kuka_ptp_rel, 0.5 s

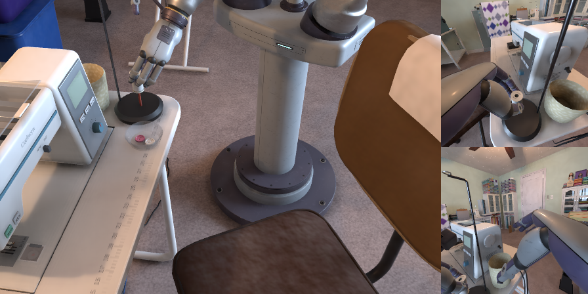R joints -15 21 145 27 -68 15, 510 -212 235, 72 33 -61, 66 -61 45, 106, tips 16 -12 136, 28 115 137, 6 116 138, -18 116 134. L joints -32 51 92 88 -36 -34, 585 -63 115, 30 -41 -86, -83 -55 -3, 22, tips 17 -31 137, 24 -70 138, 6 -69 138, -13 -64 134. Camera 1170 690 753, -56 -47 -69, -63 77 -1

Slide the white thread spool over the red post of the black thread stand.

L: PTP_REL {A1 0.46, A2 4.56, A3 0.73, A4 -7.53, A5 -0.35, A6 8.89}
L: GRIP(7.2)
